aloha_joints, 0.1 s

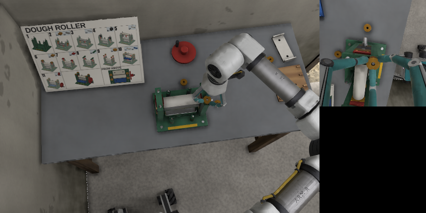R joints 82 73 -77 100 -92 94 59, 474 -378 177, 0 0 -100, -84 54 0, 22, tips 0 -17 198, 16 8 199, -15 8 199. Torso joints 372. Base. Camera 182 -110 1179, 30 -9 -95, -30 -95 0
[1.438, 1.282, -1.349, 1.753, -1.611, 1.643, 1.032, 0.13, 0.000, -0.017, 0.198, 0.016, 0.008, 0.199, -0.015, 0.008, 0.199, 0.372, 0.000, 0.000, 0.000]

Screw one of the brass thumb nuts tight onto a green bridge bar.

[1.420, 1.280, -1.330, 1.753, -1.616, 1.648, 1.696, 0.04, 0.000, 0.005, 0.190, -0.017, -0.009, 0.183, 0.016, -0.007, 0.185, 0.374, 0.000, 0.000, 0.000]
